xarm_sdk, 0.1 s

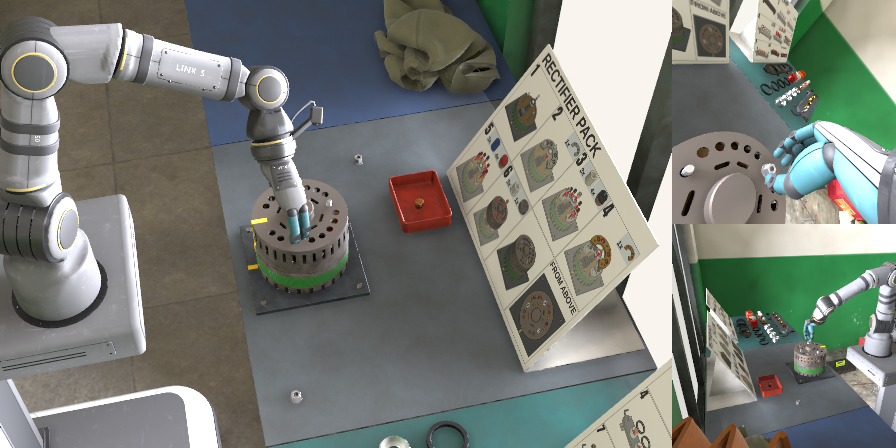R 432 -48 148, -1 0 -100, 6 -100 0, 21, tips 13 23 104, 20 56 105, 5 56 105. Base. Camera 315 -1001 1279, 12 64 -76, 98 -21 -2
arm.set_servo_cartesian([432.1, -48.3, 147.5, -179.9, 0.3, 3.6])
arm.set_gripper_position(216)
arm.move_thumb(12.9, 22.8, 104.0)
arm.move_index(20.1, 56.2, 105.3)
arm.move_middle(4.7, 55.6, 104.7)
base.move(0.0, 0.0, 0.0)

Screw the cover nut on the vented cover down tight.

arm.set_servo_cartesian([431.2, -48.5, 146.4, -179.9, 0.3, 32.6])
arm.set_gripper_position(219)
arm.move_thumb(13.0, 22.6, 104.1)
arm.move_index(20.6, 56.5, 105.3)
arm.move_middle(4.7, 55.7, 104.7)
